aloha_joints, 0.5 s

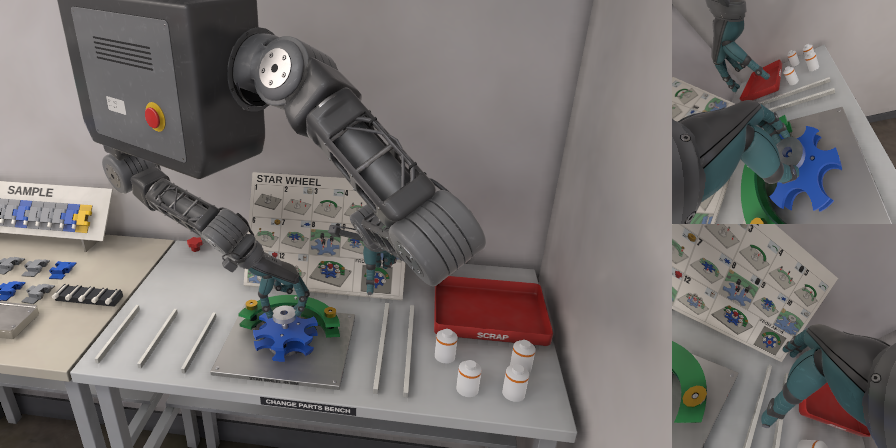R joints -26 62 -29 129 2 -41 47, 299 -239 141, 0 0 -100, 94 34 0, 96, tips 15 -10 124, 24 103 125, 6 103 126, -10 40 66. L joints 11 20 -96 109 -22 -63 64, 123 -115 94, -5 -8 -100, -75 66 -2, 44, tips 16 -17 124, 24 -76 125, 7 -76 125, -10 -43 56. Torso joints 638. Base. Camera -622 -822 860, 70 53 -48, 60 -80 0
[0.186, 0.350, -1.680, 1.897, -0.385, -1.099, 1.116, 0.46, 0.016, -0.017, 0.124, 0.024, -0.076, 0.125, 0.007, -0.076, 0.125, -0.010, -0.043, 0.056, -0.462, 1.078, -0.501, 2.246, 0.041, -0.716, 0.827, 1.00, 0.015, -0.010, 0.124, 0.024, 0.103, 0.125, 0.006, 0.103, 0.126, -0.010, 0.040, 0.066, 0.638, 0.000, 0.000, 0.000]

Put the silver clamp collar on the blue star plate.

[0.177, 0.344, -1.677, 1.849, -0.401, -1.060, 1.134, 0.31, 0.018, -0.039, 0.120, 0.023, -0.065, 0.123, 0.006, -0.065, 0.122, -0.010, -0.043, 0.056, -0.462, 1.078, -0.501, 2.246, 0.041, -0.716, 0.827, 1.00, 0.015, -0.009, 0.124, 0.024, 0.103, 0.126, 0.006, 0.104, 0.126, -0.010, 0.040, 0.066, 0.639, 0.000, 0.000, 0.000]
